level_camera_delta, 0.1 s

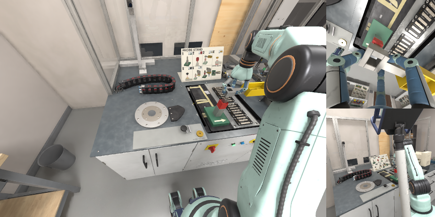R 398 393 496, 5 100 0, 99 -5 14, 45, tips 0 -48 146, 19 12 145, -18 11 145. Base. Camera 1497, 0 74 67, 100 0 0

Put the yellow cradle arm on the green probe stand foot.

R500502499500500498485t500532491i490478490m511478488 B500500500
